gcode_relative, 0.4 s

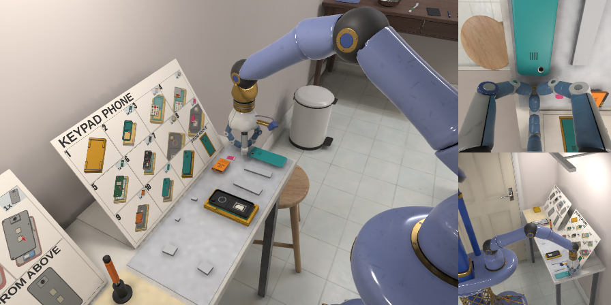R 605 -189 814, 0 0 -100, 49 87 0, 10, tips 0 -14 132, 11 6 132, -12 6 132. Base. Camera 264 512 1467, 37 -66 -65, -88 -48 -1

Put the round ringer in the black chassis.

G91 G1 X-4.1 Y18.7 Z17.0 A0.0 B0.0 C0.0 S0.0
